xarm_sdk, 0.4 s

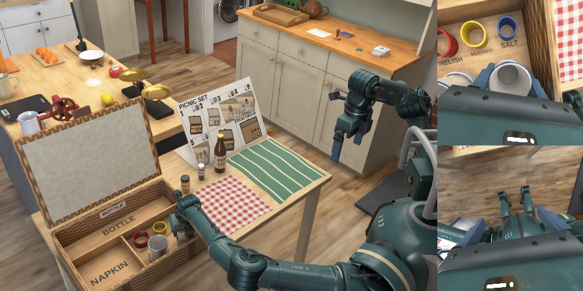R 288 14 432, 0 0 -100, 0 -100 0, 110. L 631 339 55, 31 -18 -93, -49 -87 0, 65. Base. Camera -91 905 1102, 57 -57 -60, -70 -72 1
right.set_servo_cartesian([287.5, 14.3, 432.0, -180.0, -0.1, 0.0])
right.set_gripper_position(850)
left.set_servo_cartesian([631.1, 338.6, 55.3, -180.0, -21.1, -29.5])
left.set_gripper_position(502)
base.move(0.0, 0.0, 0.0)

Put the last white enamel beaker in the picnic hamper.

right.set_servo_cartesian([287.9, 14.4, 432.0, -180.0, 0.0, 0.0])
left.set_servo_cartesian([630.4, 339.3, 52.3, -179.9, -20.9, -29.6])
left.set_gripper_position(611)
